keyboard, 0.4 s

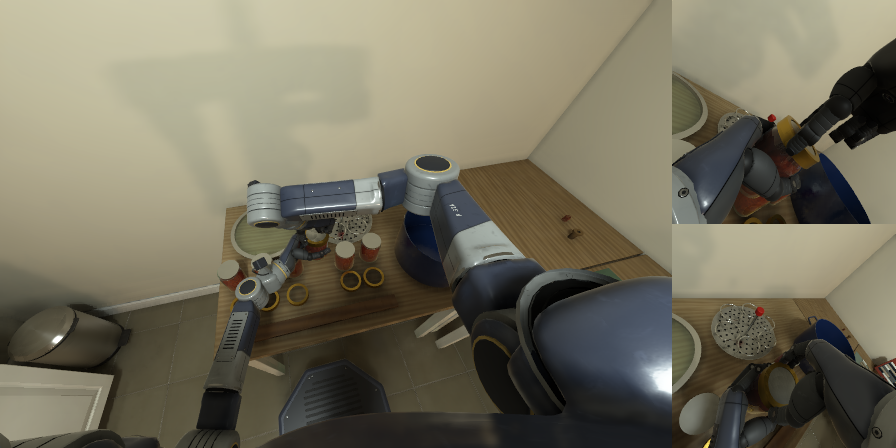R -56 506 362, -1 100 0, 71 0 70, 63, tips 11 7 124, 25 84 126, 7 86 125, -11 43 56, -22 42 51. L -34 556 364, 97 6 22, 22 2 -98, 43, tips 15 -18 123, 21 -77 125, 5 -75 125, -13 -78 121, -28 -89 108. Base. Camera 744, 0 79 61, 100 0 0

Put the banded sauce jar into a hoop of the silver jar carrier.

R> e13 x15 thumb 3 1 0 L> x14 thumb 2 0 0 ring 1 1 -1 little 1 2 0
